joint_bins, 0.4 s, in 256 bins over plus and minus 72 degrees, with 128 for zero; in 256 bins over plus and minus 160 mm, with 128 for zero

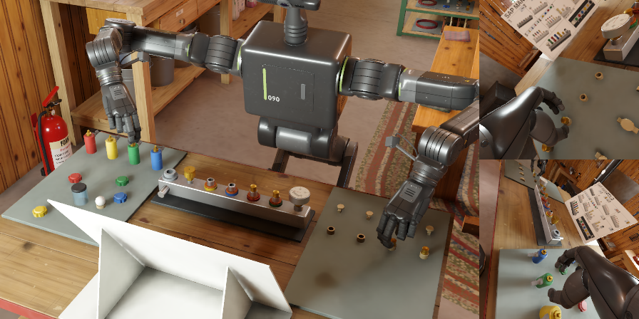R joints 137 82 -111 111 114 -68 -21, 435 -328 99, 0 1 -100, 65 76 1, 43, tips 15 18 124, 24 75 125, 6 75 125, -10 40 66, -22 39 59. L joints 133 77 -120 102 97 -54 1, 515 385 46, 0 0 -100, -92 38 0, 30, tips 15 -24 124, 24 -69 125, 6 -69 125, -10 -40 66, -21 -39 60. Torso joints 180. Base. Camera 1540 442 896, -77 -32 -56, -38 92 0

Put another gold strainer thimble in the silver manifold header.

128 128 128 128 128 128 128 113 128 128 128 128 128 128 128 128 128 128 128 128 128 128 128 131 128 122 129 128 132 128 81 128 128 128 128 128 128 128 128 128 128 128 128 128 128 128 128 128 128 128
